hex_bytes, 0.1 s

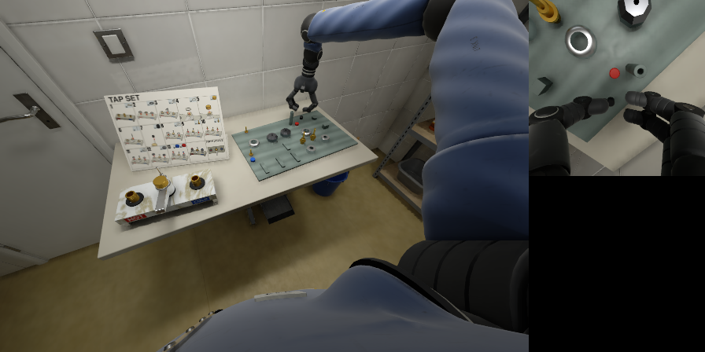R 188 517 891, -6 100 1, -91 -6 41, 22, tips 0 -23 158, 15 21 160, -15 21 160. Base. Camera 591, 0 77 64, 100 0 0

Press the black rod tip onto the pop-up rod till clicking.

7AE7D88637FC7F1818DB0800800800800800800800800800800800800
